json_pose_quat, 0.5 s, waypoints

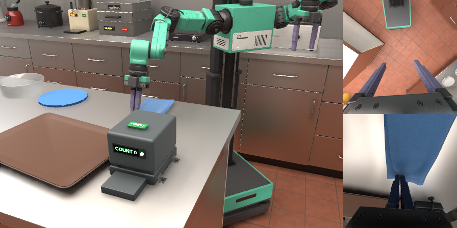R 394 -687 28, 23 -21 -95, 68 73 0, 4. L 451 -4 222, 0 0 -100, 0 100 0, 80. Camera 1379 -964 486, -84 36 -41, 39 92 0
{"right": {"position": [0.394, -0.687, 0.028], "rotation": [0.145, 0.363, 0.919, -0.055], "gripper": 0.004}, "left": {"position": [0.451, -0.004, 0.222], "rotation": [0.001, 0.001, -1.000, -0.001], "gripper": 0.080}}

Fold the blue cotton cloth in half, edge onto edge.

{"right": {"position": [0.391, -0.686, 0.029], "rotation": [0.144, 0.363, 0.919, -0.056], "gripper": 0.002}, "left": {"position": [0.451, -0.003, 0.222]}}
